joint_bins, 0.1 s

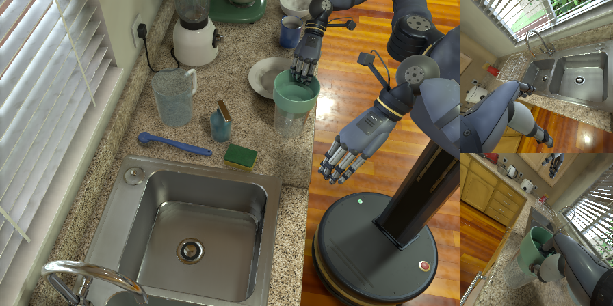R joints 92 140 -100 133 131 -50 -64, 251 -400 1084, 25 18 -95, 76 57 31, 0, tips 16 38 124, 20 54 126, 5 49 123, -12 49 122, -26 56 109. L joints 113 12 -78 94 76 -99 79, 508 -36 1297, 0 0 -100, -100 0 0, 96, tips 15 12 123, 21 -106 124, 4 -106 125, -13 -107 122, -28 -104 102. Torso joints 779. Camera 1008 237 2028, -34 -47 -81, -82 57 1

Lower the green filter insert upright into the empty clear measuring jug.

128 128 130 128 129 127 129 5 128 127 128 128 129 128 128 129 128 128 129 128 128 129 128 128 128 128 128 128 128 128 255 128 128 128 128 128 128 128 128 128 128 128 128 128 128 128 128
